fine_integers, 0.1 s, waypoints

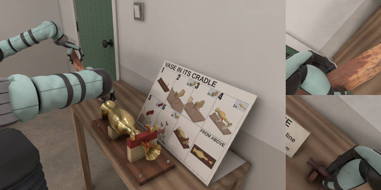R 602 82 23, 4 15 -99, 96 -27 0, 10, tips 13 28 105, 17 50 106, 4 50 106. L 597 329 193, 0 0 -100, -97 23 0, 31, tips 13 -17 105, 18 -61 105, 4 -62 105. Base. Camera 37 -696 522, 66 62 -44, 68 -73 0
60184,8188,2262,-24270,-18318,-1861,984,1297,2752,10477,1733,4974,10570,380,5018,10565,59673,32869,19254,19451,-24637,6,3122,1298,-1741,10462,1824,-6060,10498,402,-6187,10488,0,0,0

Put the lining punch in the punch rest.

60193,8204,2378,-24270,-18320,-1864,1606,1296,2302,10478,1732,5473,10571,380,5468,10565,59672,32859,19278,19451,-24637,13,1657,1610,-4743,9457,1727,-4195,9991,355,-5184,10219,-8,7,3
